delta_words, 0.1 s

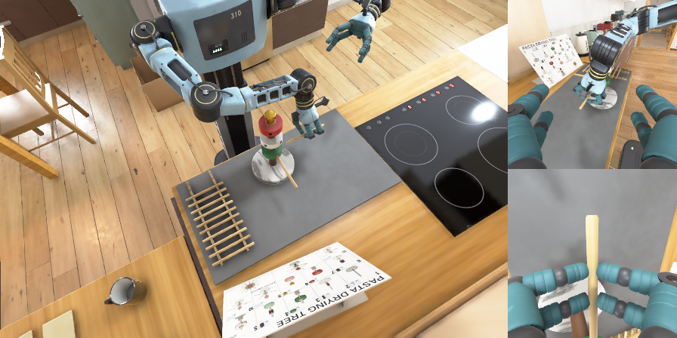R 130 804 565, 15 95 -28, 43 -31 -85, 5, tips 19 -10 108, 19 11 108, -19 11 108, -19 -10 108. L 250 592 757, -60 27 -76, -78 4 63, 100, tips 19 58 131, 19 -58 131, -19 -58 131, -19 58 131. Base. Camera 939, -8 88 47, 100 9 0

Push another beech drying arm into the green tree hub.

R left 9 down 9 away 3 cw 1 close 5t500504497i500494496m500494496r500506496 L right 0 open 1t500500500i500500500m500500500r500500500 B500500500
